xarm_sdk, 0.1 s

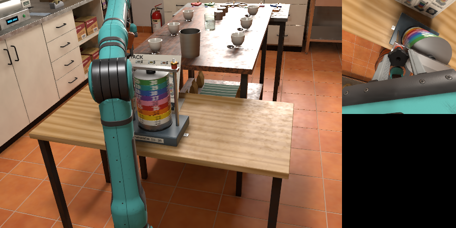R 478 436 371, 0 0 -100, 88 -47 0, 41. Base. Camera -422 -681 876, 62 61 -49, 67 -74 -6
arm.set_servo_cartesian([478.1, 436.4, 371.0, 179.8, -0.1, 62.2])
arm.set_gripper_position(319)
base.move(0.0, 0.0, 0.0)

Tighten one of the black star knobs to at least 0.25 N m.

arm.set_servo_cartesian([478.2, 435.7, 371.6, 179.8, 0.0, 62.3])
arm.set_gripper_position(435)
base.move(0.0, -0.1, 0.0)
